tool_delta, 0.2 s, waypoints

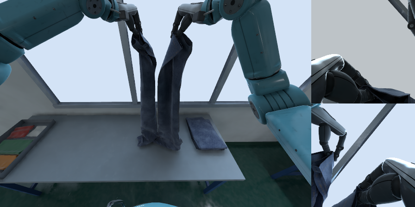R 76 60 488, -33 80 50, -33 -59 74, 0, tips 14 40 126, 22 50 126, 6 51 127. L -74 58 541, 28 81 51, -30 58 -75, 0, tips 17 -39 125, 22 -53 126, 6 -47 126. Base. Head 0 40. Camera 940, 0 64 77, 100 0 0

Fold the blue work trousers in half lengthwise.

R500500499500500500500t505537484i496478489m499488493 L500500499500500500500t502468485i497522489m499510494
